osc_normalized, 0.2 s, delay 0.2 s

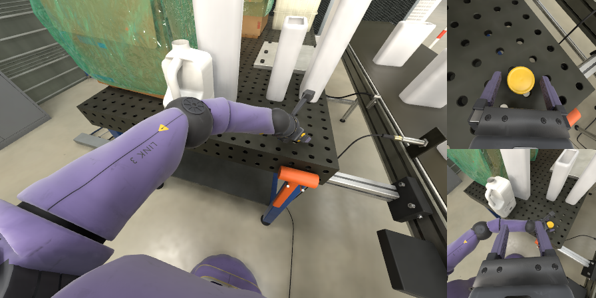R 349 -55 388, 69 53 -50, 61 -80 -1, 45. L 546 -98 22, 62 -49 -62, -62 -79 0, 68. Camera 127 22 378, 60 20 -77, 31 -95 0

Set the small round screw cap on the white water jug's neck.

[0.000, 0.000, 0.000, 0.000, 0.000, 0.000, -0.34, 0.000, 0.000, 0.000, 0.000, 0.000, 0.000, -1.00]
